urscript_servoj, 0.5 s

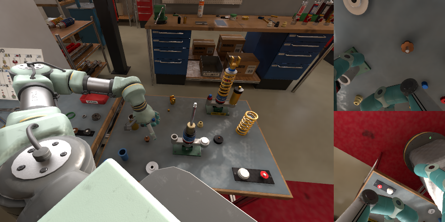R joints 126 72 -92 118 -125 150 44, 336 -380 1129, 0 0 -100, -58 82 0, 71, tips 0 28 103, 44 25 147, -44 26 146. L joints 76 81 -94 129 -123 79 147, 348 348 843, 10 -17 -98, -51 84 -20, 71, tips 0 -29 102, 44 -25 147, -44 -25 147. Torso joints 334. Base. Head 38 46. Camera 87 49 1374, 55 42 -72, 61 -79 0
servoj([2.2051, 1.2633, -1.6008, 2.0519, -2.1878, 2.6127, 0.7640]) # right
rq_move(128) # right
set_thumb([0.000, 0.028, 0.103]) # right
set_index([0.044, 0.025, 0.147]) # right
set_middle([-0.044, 0.026, 0.146]) # right
servoj([1.3336, 1.4184, -1.6393, 2.2483, -2.1436, 1.3724, 2.5733]) # left
rq_move(128) # left
set_thumb([0.000, -0.029, 0.102]) # left
set_index([0.044, -0.025, 0.147]) # left
set_middle([-0.044, -0.025, 0.147]) # left
set_torso([0.334])
set_base([0.000, 0.000, 0.0000])
set_head([0.6561, 0.8020])

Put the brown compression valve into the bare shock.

servoj([2.2067, 1.2634, -1.6010, 2.0517, -2.1882, 2.6144, 0.7628]) # right
rq_move(127) # right
set_thumb([0.000, 0.029, 0.103]) # right
set_index([0.045, 0.026, 0.146]) # right
set_middle([-0.045, 0.026, 0.146]) # right
servoj([1.3771, 1.3441, -1.7730, 2.2136, -2.2995, 1.5276, 2.6129]) # left
rq_move(129) # left
set_base([0.000, 0.000, 0.0001])
